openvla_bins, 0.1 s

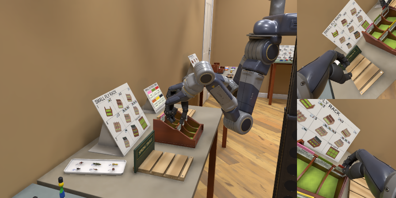R 133 22 1467, -21 92 33, -90 -32 30, 0, tips 15 40 124, 24 52 125, 6 53 125, -10 43 56, -22 42 51. L 116 86 1040, 0 96 26, 81 15 -57, 24, tips 15 -27 124, 23 -66 126, 7 -66 125, -10 -40 66, -22 -39 59. Base. Camera 576, 0 -96 -26

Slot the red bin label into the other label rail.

127 129 129 127 128 126 0 128 128 128 128 128 128 128 128 128 128 128 128 128 128 128 128 128 128 128 128 128 64 128 128 128 128 128 128 128 128 128 128 128 128 128 128 128 128 128 128
